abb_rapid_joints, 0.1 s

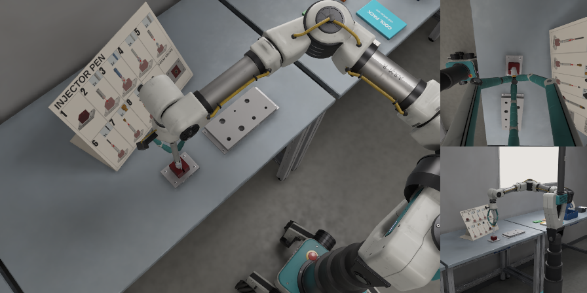R joints 102 3 -102 84 102 -80 112, 576 132 162, 1 0 -100, 84 -55 1, 10, tips 0 -9 199, 11 6 199, -10 6 199. Torso joints 402. Base. Camera 189 381 1208, 27 -30 -92, -75 -67 0
MoveAbsJ [102.2,3.2,-102.4,84.2,101.8,-79.6,112.1], vmax, fine, tool0;
g_MoveTo 9.5;
Set_thumb [0.0,-9.1,198.8];
Set_index [10.6,6.5,199.1];
Set_middle [-10.1,6.4,198.8];
Set_torso [402.2];
Set_base [0.0,0.0,0.0];

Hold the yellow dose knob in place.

MoveAbsJ [102.1,3.1,-102.4,84.1,101.8,-79.6,112.0], vmax, fine, tool0;
g_MoveTo 0.0;
Set_thumb [0.0,-2.6,196.8];
Set_index [-0.8,1.4,195.1];
Set_middle [0.3,0.7,195.0];
